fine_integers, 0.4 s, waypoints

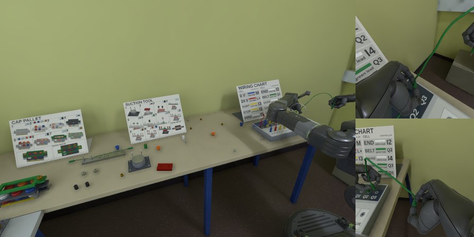R 546 -329 901, 5 64 -77, 100 -8 0, 2, tips 18 34 107, 19 56 108, 6 45 63, -10 43 56, -22 42 50. L 613 -137 858, -25 -47 -85, -87 49 -1, 2, tips 18 -34 107, 19 -56 109, 7 -45 63, -10 -43 56, -22 -42 51. Base. Camera -404 990 1496, 88 -14 -46, -19 -98 -6
54564,-32926,90124,-18996,-17558,-6827,176,1840,3354,10665,1906,5608,10831,638,4454,6292,-978,4312,5565,-2211,4198,5041,61254,-13720,85847,13209,-22787,4004,169,1759,-3369,10668,1890,-5581,10881,670,-4494,6305,-994,-4320,5584,-2182,-4170,5086,0,0,0

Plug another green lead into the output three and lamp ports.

54561,-32930,90123,-18996,-17553,-6824,0,1768,3689,10535,1979,5112,10585,639,4456,6285,-991,4289,5590,-2178,4200,5032,61211,-13577,85029,13210,-22916,4159,0,1855,-4170,10265,1993,-4732,10382,672,-4497,6297,-1006,-4346,5572,-2134,-4146,5139,-2,17,1
